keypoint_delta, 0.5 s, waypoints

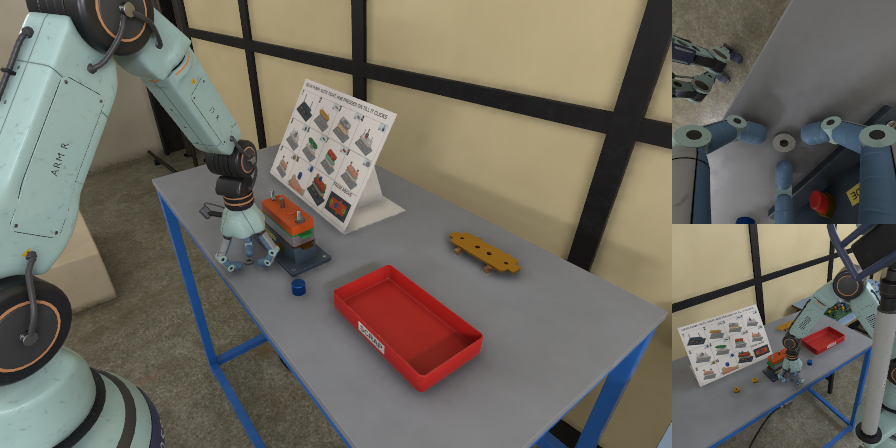R -213 569 753, -1 100 0, 76 1 65, 39, tips 0 -27 132, 23 13 132, -25 14 132. Base. Camera 568, -2 53 85, 100 4 0

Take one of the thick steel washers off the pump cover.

R502478500503500504494500496t500502500i498499500m503498500 B500500500
